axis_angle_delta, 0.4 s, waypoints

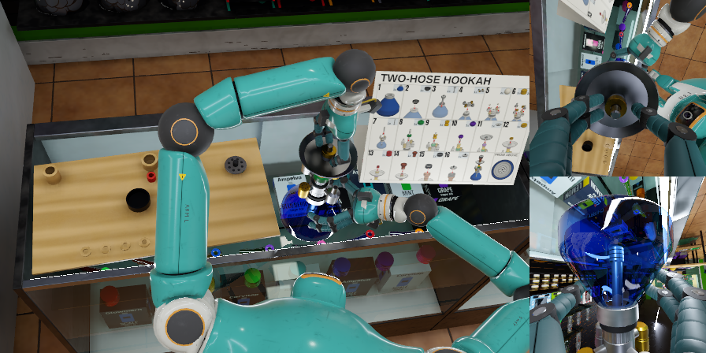R 408 31 88, 9 91 -41, -100 8 -2, 86, tips 0 -51 146, 12 58 147, -12 45 147. L 408 45 298, 1 0 -100, -86 -51 -1, 37, tips 0 28 145, 12 -27 147, -12 -26 146. Base. Camera -257 95 1190, 54 6 -84, 22 -97 7

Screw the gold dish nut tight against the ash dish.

right position: 0.0 0.1 -1.0; rotation: -0.82 0.49 0.30 1.1; gripper: 7.1; thumb: 0.0 2.2 -0.1; index: 0.0 -1.6 0.1; middle: 0.0 -1.7 -0.1
left position: 0.3 0.0 -0.2; rotation: -0.02 0.00 1.00 31.5; gripper: 3.7; thumb: 0.0 0.0 0.0; index: 0.0 0.0 0.0; middle: 0.0 0.0 0.0
base: -0.1 0.0 0.0
